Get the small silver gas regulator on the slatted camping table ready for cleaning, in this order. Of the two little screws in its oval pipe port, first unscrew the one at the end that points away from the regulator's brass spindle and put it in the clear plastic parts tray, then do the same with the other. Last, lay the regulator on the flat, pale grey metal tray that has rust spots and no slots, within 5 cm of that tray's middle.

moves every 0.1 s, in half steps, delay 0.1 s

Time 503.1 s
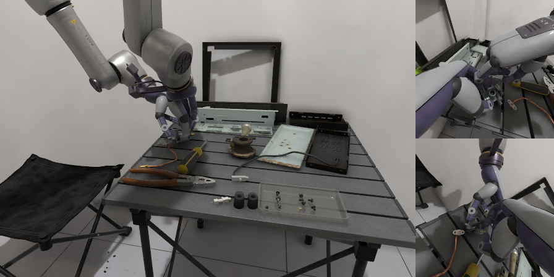C523 R485570416520598509491493599000t517537613i524566614m505536599r489531588 L478574425519579442405500469031t517471636i524426637m505422637r489472570

Li501505499m499516494
Li501505499m499516494
Li501505499m499516494
Li501505499m499516494
R500504500 Li501505499m499516494
R500508500 Li501505499m499516494
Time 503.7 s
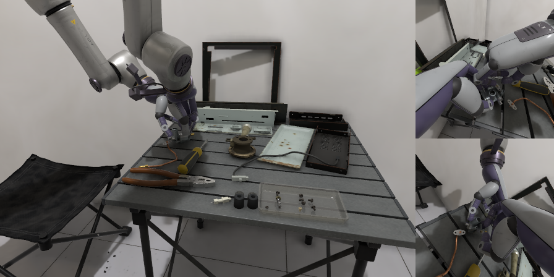C523 R485571417520598509491492599000t517537613i524566614m506536599r489531588 L478574425519579442405500469031t517471636i524426637m506422637r489472570

R500508500 Li501505499m499516494
R500508500 Li501505499m499516494
R500506500 Li501505499m499516494
R500506500 Li501505499m499516494
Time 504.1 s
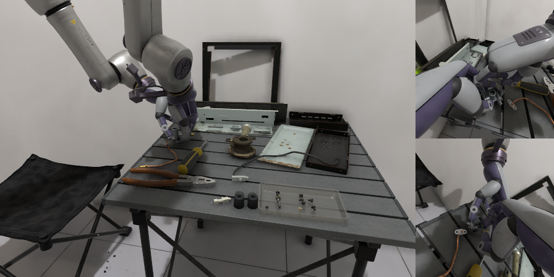C523 R485572416520598509491492599000t517537613i524566614m505536599r489531588 L478574425519579442405500469031t517471636i524426637m505422637r489472570

R501504501 Li501505499m499516494
R501504501 Li501505499m499516494
R500502500 Li501505499m499516494
Li501505499m499516494
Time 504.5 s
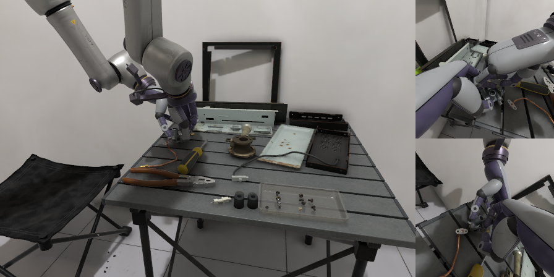C523 R485573417520597509491492599000t517537613i524566614m506536599r489531588 L478574425519579442405500469031t517471636i524426637m506422637r489472570

Lt496481495i501505499m499516494
Li501505499m499516494
Rt500503500i500496500 Li501505499m499516494
Rt500505500i500495500 Li501504499m499516494
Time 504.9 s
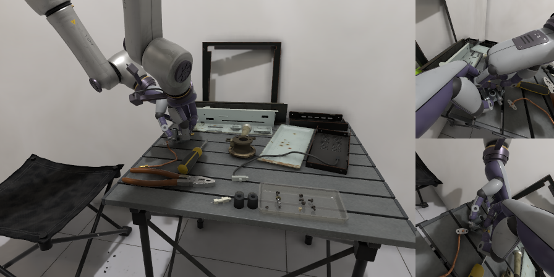C523 R485573416520597509491492599000t517537613i524566614m505536599r489531588 L478574425519579441405500469031t517471636i524427637m506422637r489472570

Ri500495500 Li501504499m499516494
Ri500495500 Li501504499m499516494
Ri500495500 Li501504499m499516494
Rt500501500i500495500 Li501504499m499516494
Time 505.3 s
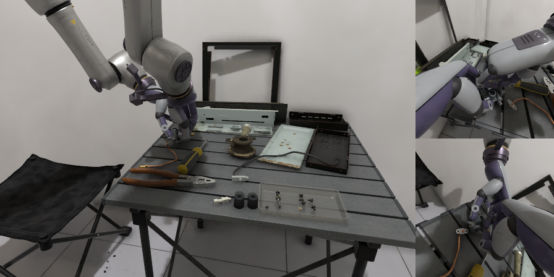C523 R485573416520597509491492599000t517541613i524560615m505536599r489531588 L478574425519579441405500469031t517471636i524427637m506422637r489472570

Rt500498499i500499498m500500499 Li501504499m499516494
Rt501501498i500498497m500498496r500499496 Li501504499m499516494
Rm500498495r500498495 Li501504499m499516494
Rt501503499i500497499m500498495 Li501504499m499516494
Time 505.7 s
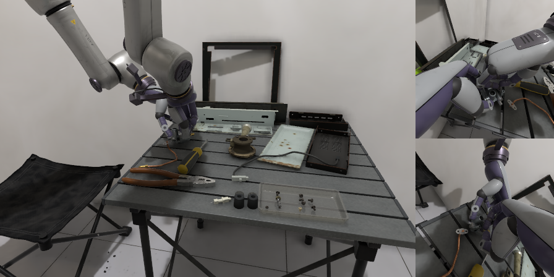C523 R485573417520598509491492599000t518540612i524558614m506535596r489531586 L478574425519579442405500469031t517471636i524427637m505422637r489472570

Rt500502499m500498495r500499495 Lt497480494i501504499m499516494
Rm500498495r500499495 Li501504499m499516494
Rm500498495r500499495 Li501505499m499516494
Rm500498495r500499495 Lt497479494i501505499m499516494
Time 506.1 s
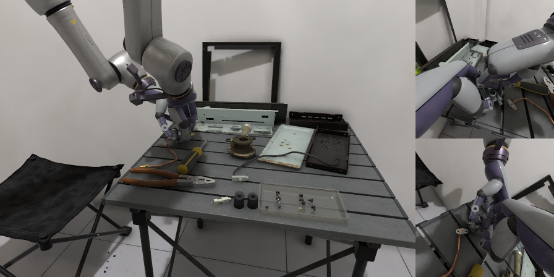C523 R485573417520598509491492599000t518541613i524559614m505533590r489529580 L478574425519579442405500469031t517471636i524427637m505422637r489472570

Rm500499495r500499495 Li501505499m499517494
Li501505499m499517494
Rt499502499m500500497r500500496 Li501505499m499517494
Rm500500497 Li501505499m499517494
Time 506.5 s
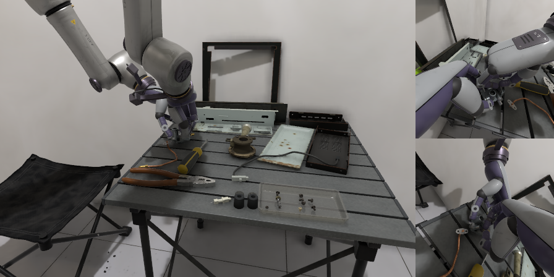C523 R485573417520598509491492599000t518541613i524559614m506532585r489528575 L478574425519579442405500469031t517471636i524427637m506422637r489472570

Li501505499m499517494
R500500500 Li501505499m499516494
R500498500 Lt496480494i501505499m499516494
R500496500 Li501505499m499516494
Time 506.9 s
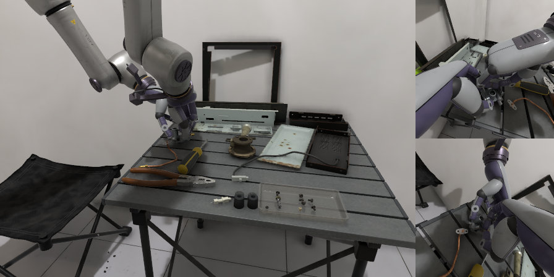C523 R484573416520598509491492599000t517541613i524559615m506532582r489528573 L478574425519579442405500469031t517471636i524427637m505422637r489472570

R501494501 Li501505499m499516494
R501492501 Li501505499m499516494
Li501505499m499516494
Li501505499m499516494
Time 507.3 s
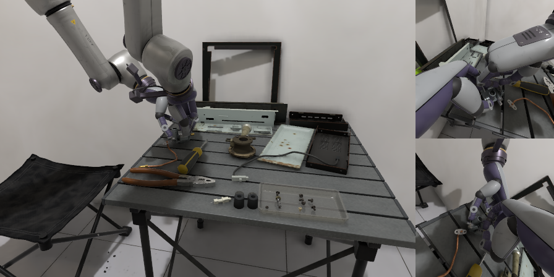C523 R485572417520597509491492599000t517541613i524559615m505532582r489528573 L478574425519579442405500469031t517471636i524427637m505422637r489472570

Li501505499m499516494
Li501505499m499516494
Li501505499m499516494
R499496501 Li501505499m499516494
R499490501 Li501505499m499516494
R500480500 Li501505499m499516494
R502474496 Li501505499m499516494
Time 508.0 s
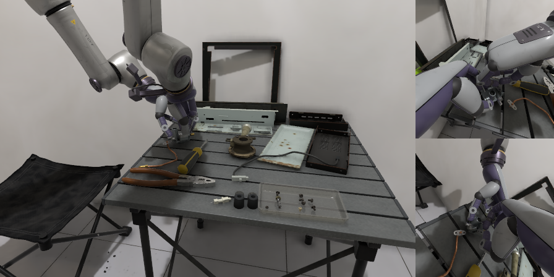C523 R484571417520597509491492599000t517541613i524559615m505532582r489528573 L478574425519579441405500469031t517471636i524427637m506422637r489472570

R505468493 Li501505499m499516494
R510466488 Li501505499m499516494
R522466480 Li501505499m499516494
R532472470 Li501505499m499516494
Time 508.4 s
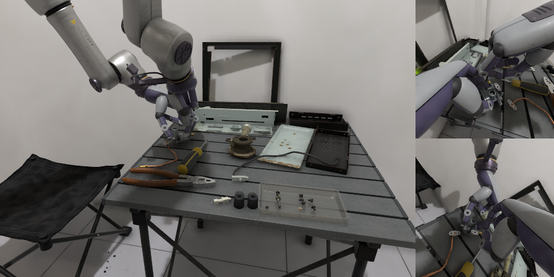C523 R485564415520597510491492599000t517541613i524559615m506532582r489528573 L478574425519579441405500469031t517471636i524427637m505422637r489472570

R544482460499502501500 Li501505499m499516494
R556490452500508503500 Li501504499m499516494
R562498449500518503500 Li501505499m499516494
R560502448498524504500 Li501504499m499516494
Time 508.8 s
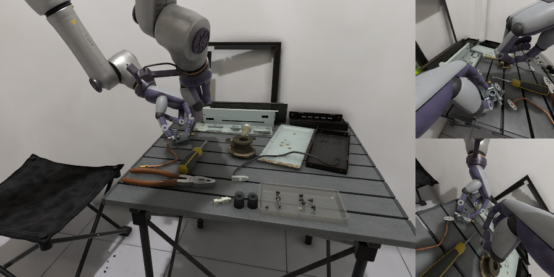C523 R495559406520598509494492599000t517541613i524559615m506532582r489528573 L478574425519579441405500469031t517471636i524427637m506422637r489472570

R562506443498530504500 Lt497480494i501505499m499516494
R566506442498534504500 Li501505499m499516494
R565506441498536504500 Li501505499m499516494
R563508442500536506500 Li501505499m499516494
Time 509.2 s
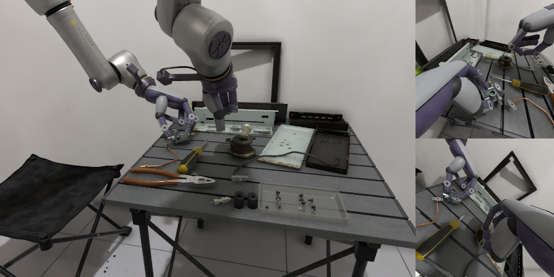C523 R509560394518598504516493598000t517541613i524559615m506532582r489528573 L478574425519579441405500469031t517471636i524427637m505422637r489472570

R565508441500536506500 Li501505499m499516494
R565506443498536504500 Li501505499m499516494
R565506443498536504500 Li501505499m499516494
R563508442498536504500 Li501505499m499516494
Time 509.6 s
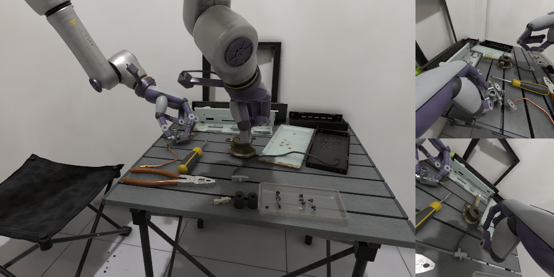C523 R522562381514599500542494590000t517541613i524559615m506532582r489528573 L478574425519579441405500469031t517471636i524427637m505422637r489472570

R565508441498536504500 Li501505499m499516494
R565506441498534504500 Li501505499m499516494
R563506442498534504500 Li501505499m499516494
R565508443498534504500 Li501504499m499516494
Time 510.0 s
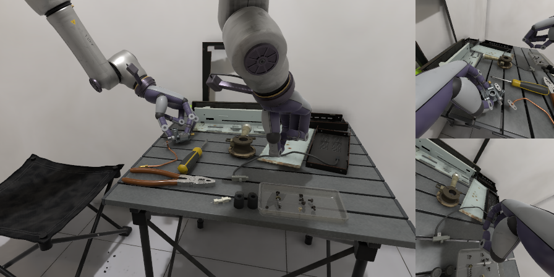C523 R536563367510599496565497576000t517541613i524559615m506532582r489528573 L478574425519579441405500469031t517471636i524427637m505422637r489472570

R557512450498530504500 Li501504499m499516494
R547516457500522503500i500496497 Li501505499m499516494
R536522465500512503500 Li501505499m499516494
R530526473500506500500 Li501505499m499516494
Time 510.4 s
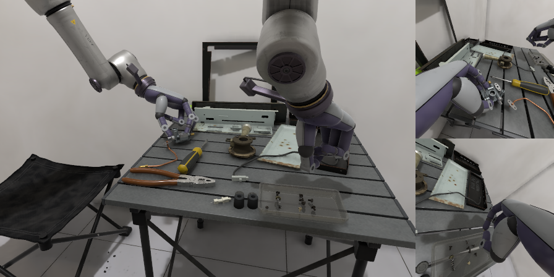C523 R548566356505600494580499559000t517541613i524559615m505532582r489528573 L478574425519579442405500469031t517471636i524427637m505422637r489472570

R526530479 Li501505499m499516494
R522530480 Li501505499m499516494
R518524484 Li501505499m499516494
R512516489 Li501505499m499516494
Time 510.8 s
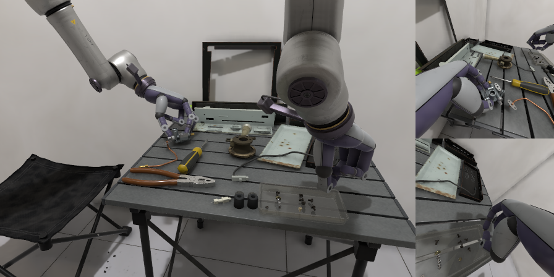C523 R554572350505600494582499557000t517541613i524559615m505532582r489528573 L478574425519579442405500469031t517471636i524427637m506422637r489472570

R506508495 Li501505499m499516494
Li501505499m499516494
Li501505499m499516494
R500500500 Li501505499m499516494
Li501505499m499516494
R496502498 Li501505499m499516494
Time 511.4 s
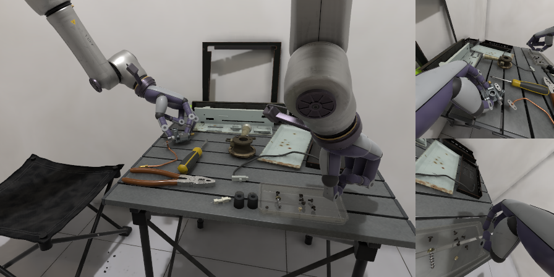C523 R556574348505600494582499557000t517541613i524559615m506532582r489528573 L478574425519579442405500469031t517471636i524427637m505422637r489472570

R492504500 Li501505499m499516494
R487506498 Li501505499m499516494
R486508497 Li501505499m499516494
R487512498 Li501505499m499516494
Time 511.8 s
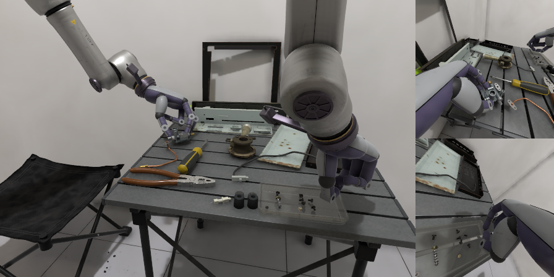C523 R554575348505600494582499557000t517541613i524559615m505532582r489528573 L478574425519579441405500469031t517471636i524427637m505422637r489472570

R490514498 Li501505499m499516494
R493516498 Li501505499m499516494
R496516498 Li501505499m499516494
R499514499 Li501505499m499516494
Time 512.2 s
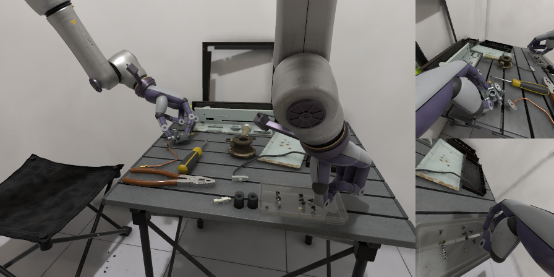C523 R552578348505600494582499557000t517541613i524559615m505532582r489528573 L478574425519579442405500469031t517471636i524427637m505422637r489472570

R500510500 Li501505499m499516494
R500508500 Li501505499m499516494
R500506500 Li501505499m499516494
R500504500 Li501505499m499516494
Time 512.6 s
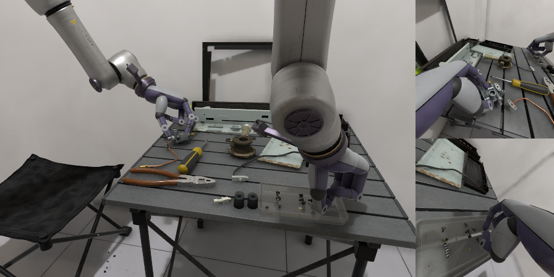C523 R552580348505600494582499557000t517541613i524559615m505532582r489528573 L478574425519579442405500469031t517471636i524427637m506422637r489472570

Li501505499m499516494
Li501505499m499516494
Li501505499m499516494
Rt501501500i500497498 Li501505499m499516494
Rt500501500i500499500 Li501505499m499516494
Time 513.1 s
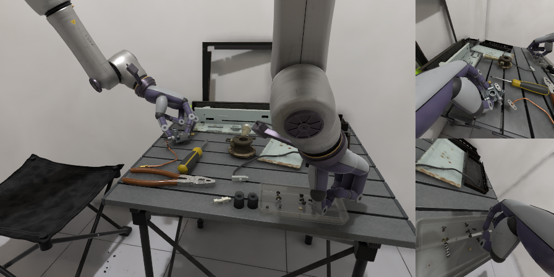C523 R552581348505600494582499557000t517541613i524558614m505532582r489528573 L478574425519579442405500469031t517471636i524427637m506422637r489472570

Rt500499500i500501500 Li501505499m499516494
Rt500498500i500502500 Li501505499m499516494
Li501505499m499516494
Rt500499500 Li501505499m499516494
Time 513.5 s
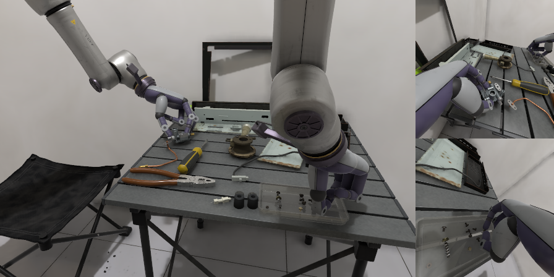C523 R552581348505600494582499557000t517540613i524559614m506532582r489528573 L478574425519579442405500469031t517471636i524427637m505422637r489472570

Ri500503501 Li501505499m499516494
Ri500504501 Li501505499m499516494
Li501505499m499516494
Ri500503501 Li501505499m499516494
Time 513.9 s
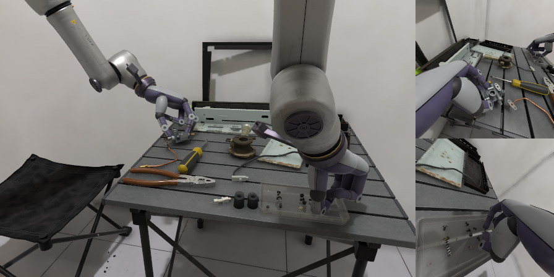C523 R552581348505600494582499557000t517539613i524561614m505532582r489528573 L478574425519579442405500469031t517471636i524427637m506422637r489472570

R500498500 Li501505499m499516494
R500492500i500502501 Li501505499m499516494
R501486501m500500502r500500502 Li501505499m499516494
R501482501m500502509r500501508 Li501505499m499516494
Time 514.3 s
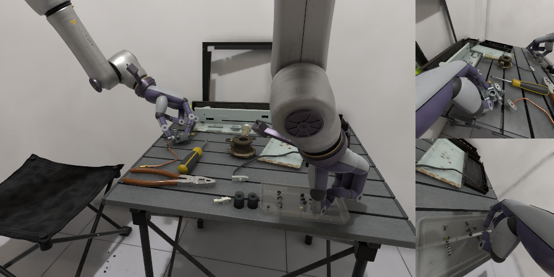C523 R552580348505600494582499557000t517539613i524564615m505532582r489528573 L478574425519579441405500469031t517471636i524427637m505422637r489472570

R500476500m500503510r500502510 Li501505499m499516494
R500460500i500499500m500503510r500502510 Li501505499m499516494
R500446500i500499499m500503508r500502508 Li501505499m499516494
R500438500m500502506 Li501505499m499516494
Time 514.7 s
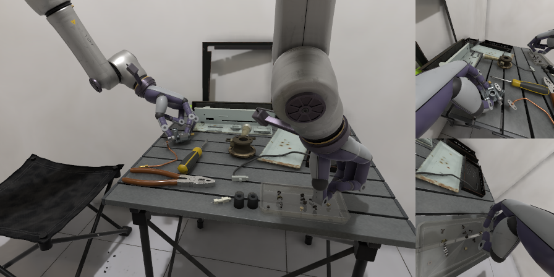C523 R552574348505600494582499557000t517539613i524564615m506534592r489530582 L478574425519579441405500469031t517471636i524427637m506422637r489472570

R500442500r500501503 Li501505499m499516494
R500466500499500501500m500501502r500500502 Li501505499m499516494
R500490500 Li501505499m499516494
Li501505499m499516494
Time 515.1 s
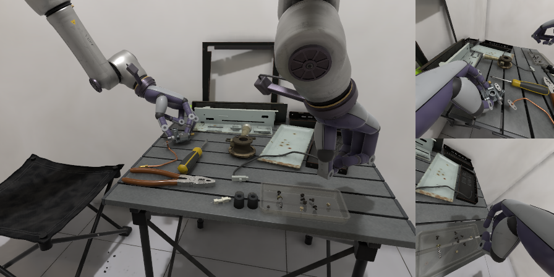C523 R552563348505600494582499557000t517539613i524563614m505536598r489531587 L478574425519579441405500469031t517471636i524427637m506422637r489472570

Li501505499m499516494
Li501505499m499516494
L499508496i501505499m499516494
L500506497i501505499m499516494
L500504497i501505499m499516494
Lt497481495i501504499m499515494
L500502500t497483496i501503500m499515495
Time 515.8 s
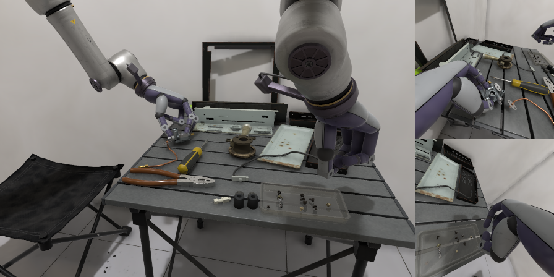C523 R552563348505600494582500557000t517539613i524563614m506536598r489531588 L478574425519579441405500469031t517471636i524427637m505422637r489472570

Lt498489498i501502500m499510497
Lt500496499i500501500m500503499
Lt500499500i500499500m500499500
Lt500500499
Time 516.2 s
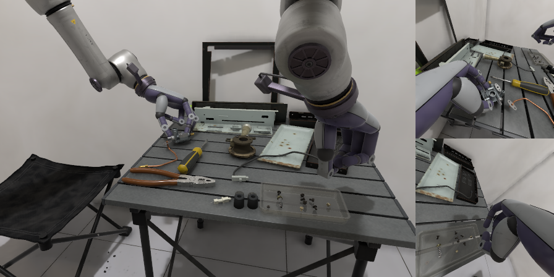C523 R552563348505600494582500557000t517539613i524563614m506537598r489531588 L478574425519579441405500469031t516472637i524427637m506421637r489472570

Lm500501500
Lt499500500i500499500m500500499
Lt499501500i500497500m500499500
Lm500498500
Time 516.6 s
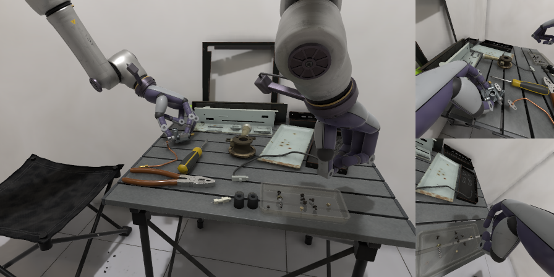C523 R552563348505600494582500557000t517539613i524563614m506536598r489531588 L478574425519579442405500469034t517473636i525426637m506420638r489472570

Lt499503500i501495500m500497500
Lt499504500i500495500m500497500
Lt499504500i500497500
Lt500502500m500498500
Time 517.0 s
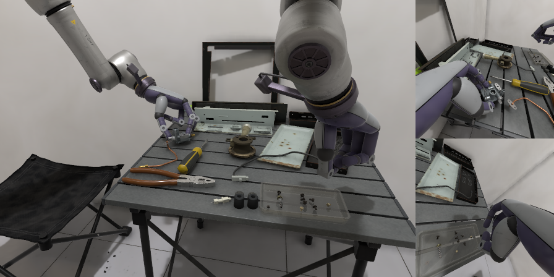C523 R552563348505600494582500557000t517539613i524563614m506536598r489531588 L478574425519579442405500469040t517476636i525421637m506417637r489472570

Lt500504500i500498500m500496500r500500504
Lt500504500i500496500m500494500r500499510
Lt500504500i500495500m500496500r500499510
Li500496501r500498510
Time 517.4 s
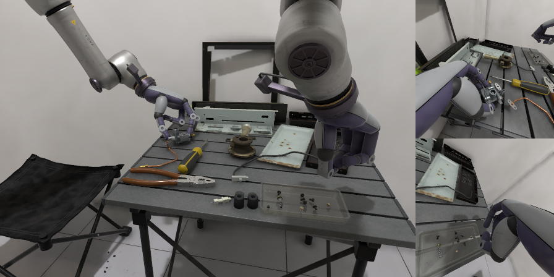C523 R552563348505600494582500557000t517539613i524563614m505536598r489531588 L478574425519579442405500469048t516480636i525418637m506413637r489472574

L500498500t500503501i500496501m500498501r500498509
L498494504
L497488508t500502500i500498500m500499500r500499504
L495480513m500502500
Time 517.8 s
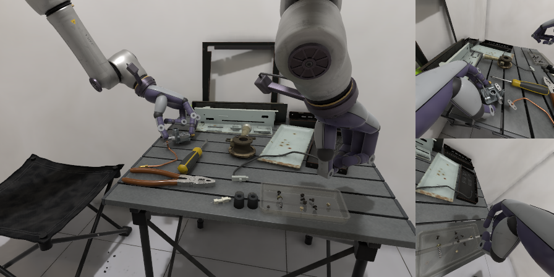C523 R552563348505600494582500557000t517539613i524563614m505536598r489531588 L478573425519579442405500469056t516484637i526413638m505410638r489470586

L495472518r500500501
L493460522
L493452522
L492444521
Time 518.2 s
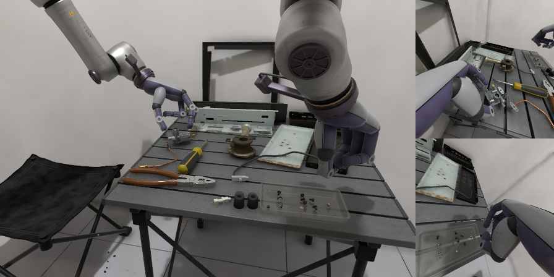C523 R552563348505600494582500557000t517539613i524563614m506536598r489531588 L476567429519579442405500469056t516484637i526412638m506412638r489469588

L486442518
L469446507
L449458495
L430472480
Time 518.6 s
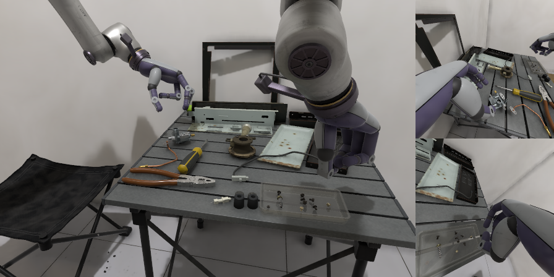C523 R552563348505600494582500557000t517539613i524563614m505537598r489531588 L473555432519579442405500469056t516484637i526412638m505412638r489469588

L414480468
L408484465
L411484465
L429488470
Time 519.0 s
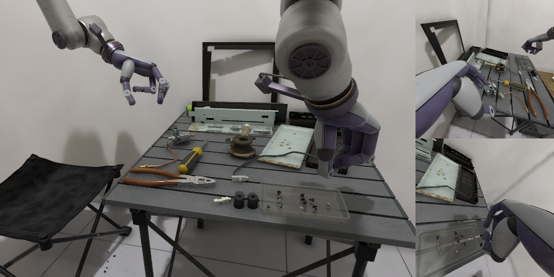C523 R552563348505600494582500557000t517539613i524563614m506537598r489531588 L455550427519579442405500469056t516484637i526412638m505412638r489469588

L450492478
L475496490
hold
hold
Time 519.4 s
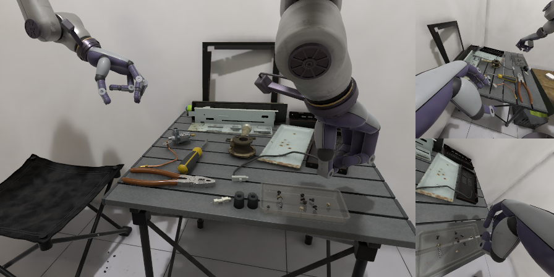C523 R552563348505600494582500557000t517539613i524563614m505537598r489531588 L443548422519579442405500469056t516484637i526412638m506412638r489469588

hold
hold
hold
L501502499
hold
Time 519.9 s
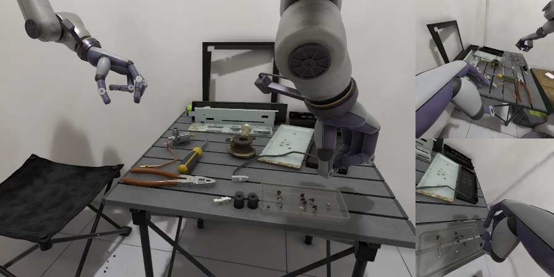C523 R552563348505600494582500557000t517539613i524563614m505537598r489531588 L443548422518579441405500470056t516484637i526412638m505412638r489469588

hold
hold
Rt501498502i500502504m500500501
Rt502490513i501513517m500509514
Rt503474522i502533524m500530531
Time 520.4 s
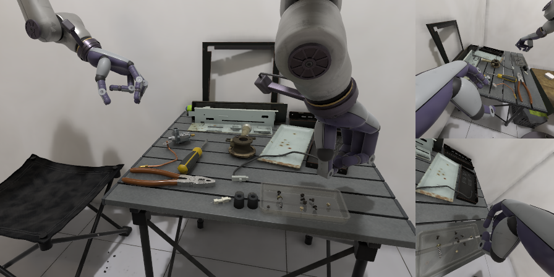C523 R552563348505600494582500557000t518538614i524564616m506537599r489531588 L443548422518579441405500470056t516484637i526412638m506412638r489469588

Rt497459521i504543519m500560537
Rt498462511i503538507m500567525
Rt499473501m500549510
Rt500487498i501509498m500526500
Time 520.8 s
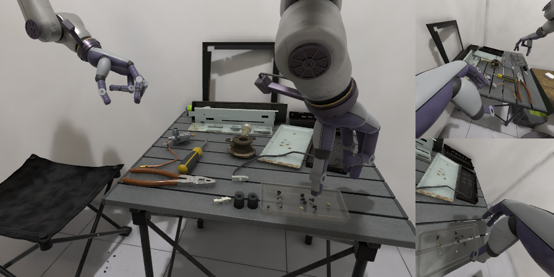C523 R552563348505600494582500557092t517496638i528610639m505600639r489531588 L443548422518579441405500470056t516484637i526412638m505412638r489469588

hold
hold
hold
R497498508500496500500
R484498542503486503500
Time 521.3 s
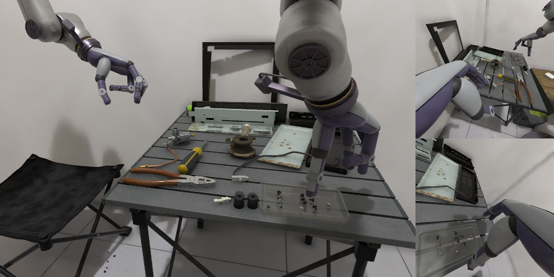C523 R552563348505600494582500557106t517488636i528615637m505615638r489531588 L443548422518579441405500470056t516484637i526412638m506412638r489469588

R457494596504466504500
R424488648505444506500
R387484682507428507500
R354478693504416507500
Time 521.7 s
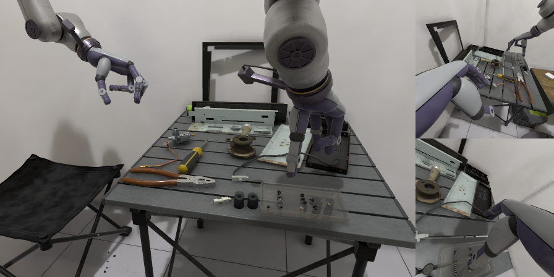C523 R543561368503600497565500576106t517487636i528615637m506615638r489531588 L443548422518579441405499470056t516484637i526412638m506412638r489469588

R326472683501408507500
R316470657497406506500
R322472625496412501500
R346478587493426498500
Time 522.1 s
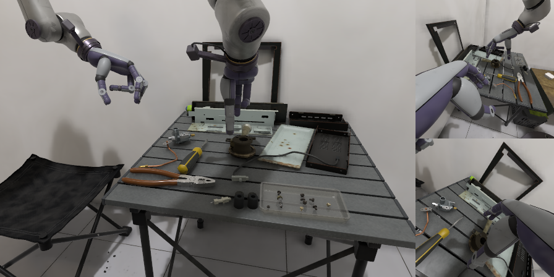C523 R507556406500600498504502600106t517487636i528615637m506615638r489531588 L443548422518579441405499470056t516484637i526412638m506412638r489469588

R386482553494444500500
R428488528497464500500
R470496509
hold
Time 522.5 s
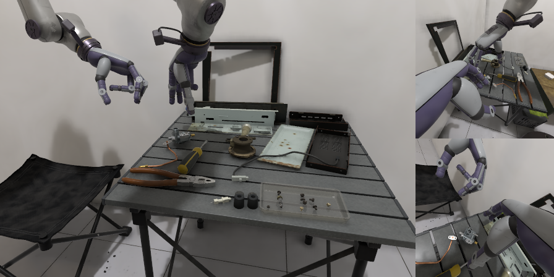C523 R482552419503600494462507592106t517487636i528615637m505615638r489531588 L443548422518579441405499470056t516484637i526412638m506412638r489469588

hold
R501500501500500500500
Rt500506501i500499500m500498500
R500506500i500495501m500494500
